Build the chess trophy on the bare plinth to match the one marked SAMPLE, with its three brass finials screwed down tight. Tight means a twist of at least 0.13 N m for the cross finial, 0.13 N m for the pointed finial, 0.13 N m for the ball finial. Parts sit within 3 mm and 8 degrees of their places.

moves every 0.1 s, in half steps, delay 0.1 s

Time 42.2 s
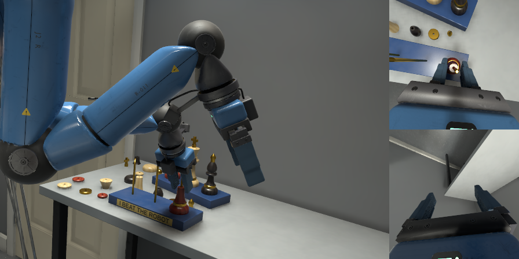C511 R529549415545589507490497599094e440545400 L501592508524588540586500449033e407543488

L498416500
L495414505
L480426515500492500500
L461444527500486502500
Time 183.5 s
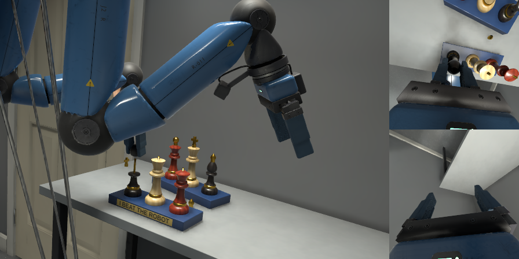C511 R549537422545589507490497599094e460534408 L464578531512597520586500449031e384531488

hold
hold
hold
L500502500
L500504500
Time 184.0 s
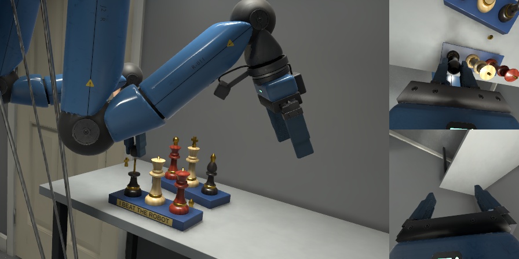C511 R549537422545589507490497599094e460534408 L464578531512597520586500449031e384531488

L500506500
L500508500
L500508500
L500506500
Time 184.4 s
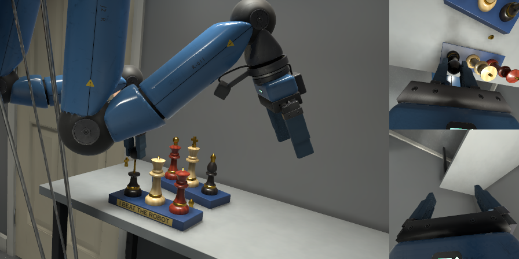C511 R549537422545589507490497599094e460534408 L464580531512597520586500449031e384531488

L500504500
hold
hold
hold
L500510500
